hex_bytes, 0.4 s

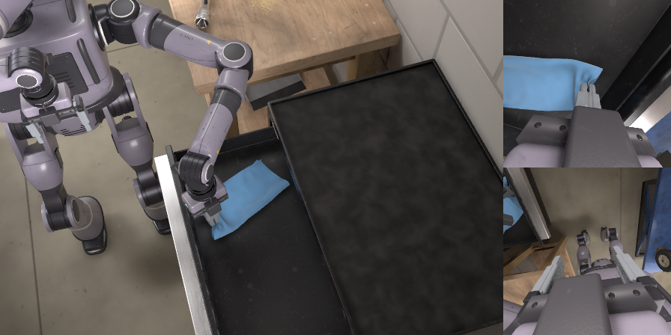R -465 1047 718, 0 100 0, -96 0 -27, 94. L -164 1302 617, 6 99 -10, -82 -1 -57, 3. Camera 2187, -4 86 50, 100 5 0

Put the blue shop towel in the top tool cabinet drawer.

80080080080080080000081B80D81F8028007F3FFF
